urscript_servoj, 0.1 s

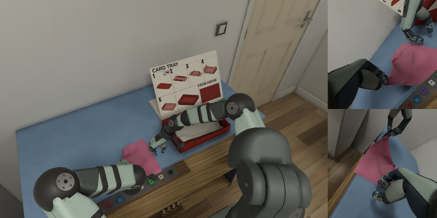R joints 124 9 23 91 -4 -23 -67, 532 -59 42, -2 -11 -99, 31 94 -11, 21, tips 13 23 105, 18 56 105, 3 56 105, -11 56 102. L joints 129 21 50 132 62 36 15, 475 119 91, 21 0 -98, -98 0 -21, 0, tips 11 -39 102, 15 -43 105, 3 -46 104, -11 -40 102. Torso joints 732. Base. Camera 8 190 911, 63 -33 -71, -46 -89 0
servoj([2.1728, 0.1641, 0.3995, 1.5970, -0.0776, -0.4007, -1.1654]) # right
rq_move(190) # right
set_thumb([0.013, 0.023, 0.105]) # right
set_index([0.018, 0.056, 0.105]) # right
set_middle([0.003, 0.056, 0.105]) # right
set_ring([-0.011, 0.056, 0.102]) # right
servoj([2.2470, 0.3686, 0.8782, 2.3124, 1.0749, 0.6251, 0.2678]) # left
rq_move(255) # left
set_thumb([0.011, -0.039, 0.102]) # left
set_index([0.015, -0.043, 0.105]) # left
set_middle([0.003, -0.046, 0.104]) # left
set_ring([-0.011, -0.040, 0.102]) # left
set_torso([0.732])
set_base([0.000, 0.000, 0.0000])

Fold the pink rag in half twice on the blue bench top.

servoj([2.2087, 0.2381, 0.4132, 1.7268, -0.0843, -0.2448, -1.1027]) # right
rq_move(178) # right
set_thumb([0.013, 0.020, 0.105]) # right
set_index([0.018, 0.058, 0.105]) # right
set_middle([0.003, 0.058, 0.105]) # right
set_ring([-0.011, 0.059, 0.102]) # right
servoj([2.2450, 0.3674, 0.8771, 2.3114, 1.0749, 0.6266, 0.2686]) # left
set_thumb([0.015, -0.052, 0.096]) # left
set_index([0.016, -0.032, 0.100]) # left
set_middle([0.004, -0.043, 0.103]) # left
set_base([0.000, 0.000, 0.0002])
